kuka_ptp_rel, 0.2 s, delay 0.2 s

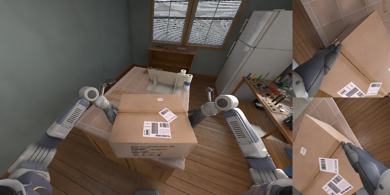R joints 64 53 -63 98 73 -93 111, 492 -210 1196, 17 89 -42, 20 -45 -87, 31, tips 56 104 74, 27 144 96, 4 155 100, -18 147 95, -40 124 83. L joints 49 59 -65 90 77 -92 116, 513 134 1192, 2 -90 -44, -17 -44 88, 35, tips 55 -104 74, 26 -149 89, 3 -158 96, -18 -148 92, -40 -125 82. Torso joints 804. Base. Head 0 41. Camera 120 0 1672, 75 0 -66, 0 -100 0

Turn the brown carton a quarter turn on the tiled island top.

R: PTP_REL {A1 4.33, A2 -4.46, A3 -2.55, A4 7.85, A5 -4.68, A6 -0.82, A7 6.86}
R: GRIP(14.5)
R: SET_middle({middle_x 0.0, middle_y -1.3, middle_z 0.7})
R: SET_ring({ring_x -0.6, ring_y 0.9, ring_z -0.9})
R: SET_little({little_x 0.1, little_y -0.3, little_z 1.2})
L: PTP_REL {A1 -3.01, A2 2.12, A3 0.98, A4 -6.06, A5 2.47, A6 -1.53, A7 -7.08}
L: GRIP(18.4)
L: SET_index({index_x 0.3, index_y 1.7, index_z 1.4})
L: SET_middle({middle_x 0.4, middle_y 2.1, middle_z 1.8})
L: SET_ring({ring_x 0.7, ring_y 1.4, ring_z 1.0})
L: SET_little({little_x -0.3, little_y 0.9, little_z 1.7})
